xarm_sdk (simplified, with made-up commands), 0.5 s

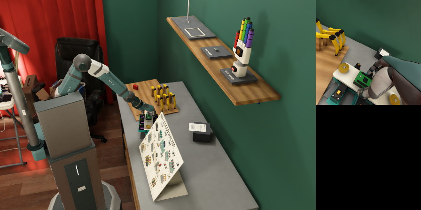R -54 -545 113, 19 -13 -97, -51 -86 2, 31, tips 15 15 125, 15 79 126, 6 43 73. Base. Camera -1373 131 1258, 71 -40 -58, -49 -87 0
arm.set_servo_cartesian([-54.3, -545.3, 112.8, 179.0, -13.1, -30.7])
arm.set_gripper_position(275)
arm.move_thumb(15.3, 15.1, 124.8)
arm.move_index(15.1, 78.7, 125.6)
arm.move_middle(6.4, 43.5, 72.9)
base.move(0.0, 0.0, 0.0)

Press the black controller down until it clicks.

arm.set_servo_cartesian([-53.7, -543.8, 135.9, 178.9, -6.5, -22.2])
arm.set_gripper_position(154)
arm.move_thumb(15.3, 24.5, 124.9)
arm.move_index(15.2, 68.6, 125.7)
arm.move_middle(6.4, 43.5, 74.2)
